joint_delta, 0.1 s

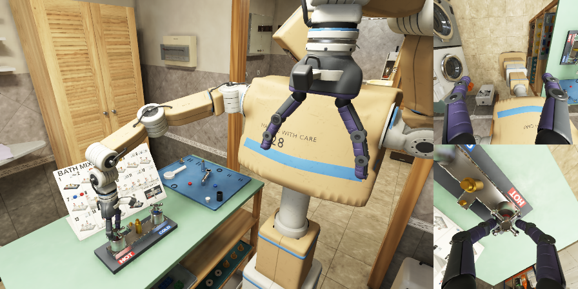R joints 77 39 -106 42 -66 11 53, 448 -476 120, 0 0 -100, 72 69 0, 33, tips 0 -25 146, 0 25 147. L joints 157 -11 -145 67 -60 85 -115, 386 120 595, 1 0 -100, 0 -100 0, 126, tips 0 75 146, 0 -74 147. Torso joints 670. Base. Camera 740 215 759, -72 -57 -40, -63 78 1

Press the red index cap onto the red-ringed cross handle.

R521532516556476477513501t500499500i500501500 L500500501500500500500500 B500500500
